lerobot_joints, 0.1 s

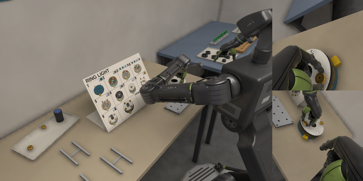R joints 89 85 -66 137 102 -68 10, 328 -231 1040, 0 2 -100, 71 71 1, 72, tips 15 -12 123, 15 105 124, 7 44 75, -10 40 67, -21 39 59. L joints 67 28 -71 113 51 -75 38, 450 -5 909, 1 0 -100, -75 66 -1, 7, tips 8 -30 125, 23 -61 126, 7 -45 73, -10 -40 65, -21 -40 59. Torso joints 384. Base. Camera -372 857 1614, 71 -44 -55, -54 -84 -2
{"right_j1.pos": 89.1, "right_j2.pos": 85.1, "right_j3.pos": -65.8, "right_j4.pos": 137.1, "right_j5.pos": 101.9, "right_j6.pos": -68.5, "right_j7.pos": 9.9, "right_grip.pos": 75, "right_thumb_x.pos": 15.3, "right_thumb_y.pos": -12.0, "right_thumb_z.pos": 123.0, "right_index_x.pos": 14.9, "right_index_y.pos": 105.4, "right_index_z.pos": 123.6, "right_middle_x.pos": 6.6, "right_middle_y.pos": 43.7, "right_middle_z.pos": 74.9, "right_ring_x.pos": -10.3, "right_ring_y.pos": 39.9, "right_ring_z.pos": 66.5, "right_little_x.pos": -21.1, "right_little_y.pos": 38.7, "right_little_z.pos": 59.3, "left_j1.pos": 66.9, "left_j2.pos": 28.3, "left_j3.pos": -70.8, "left_j4.pos": 113.2, "left_j5.pos": 51.0, "left_j6.pos": -74.8, "left_j7.pos": 38.2, "left_grip.pos": 8, "left_thumb_x.pos": 8.3, "left_thumb_y.pos": -30.5, "left_thumb_z.pos": 124.7, "left_index_x.pos": 22.8, "left_index_y.pos": -61.3, "left_index_z.pos": 125.6, "left_middle_x.pos": 7.0, "left_middle_y.pos": -44.6, "left_middle_z.pos": 72.9, "left_ring_x.pos": -9.7, "left_ring_y.pos": -40.1, "left_ring_z.pos": 65.3, "left_little_x.pos": -21.2, "left_little_y.pos": -39.6, "left_little_z.pos": 58.9, "t1.pos": 384.4, "forward.pos": 0.0, "left.pos": 0.0, "turn_left.pos": 0.0}

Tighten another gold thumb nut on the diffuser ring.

{"right_j1.pos": 89.1, "right_j2.pos": 85.0, "right_j3.pos": -65.8, "right_j4.pos": 137.0, "right_j5.pos": 101.9, "right_j6.pos": -68.5, "right_j7.pos": 9.9, "right_grip.pos": 75, "right_thumb_x.pos": 15.8, "right_thumb_y.pos": -12.1, "right_thumb_z.pos": 122.9, "right_index_x.pos": 14.7, "right_index_y.pos": 105.7, "right_index_z.pos": 124.2, "right_middle_x.pos": 6.6, "right_middle_y.pos": 43.7, "right_middle_z.pos": 74.8, "right_ring_x.pos": -10.4, "right_ring_y.pos": 39.9, "right_ring_z.pos": 66.5, "right_little_x.pos": -20.9, "right_little_y.pos": 38.7, "right_little_z.pos": 59.3, "left_j1.pos": 66.9, "left_j2.pos": 28.3, "left_j3.pos": -70.8, "left_j4.pos": 113.0, "left_j5.pos": 51.0, "left_j6.pos": -74.7, "left_j7.pos": 38.1, "left_grip.pos": 0, "left_thumb_x.pos": 6.3, "left_thumb_y.pos": -43.5, "left_thumb_z.pos": 123.2, "left_index_x.pos": 24.7, "left_index_y.pos": -50.8, "left_index_z.pos": 123.1, "left_middle_x.pos": 6.9, "left_middle_y.pos": -44.6, "left_middle_z.pos": 72.2, "left_ring_x.pos": -9.7, "left_ring_y.pos": -40.0, "left_ring_z.pos": 64.8, "left_little_x.pos": -21.0, "left_little_y.pos": -39.6, "left_little_z.pos": 59.0, "t1.pos": 384.4, "forward.pos": -0.1, "left.pos": 0.2, "turn_left.pos": 0.0}
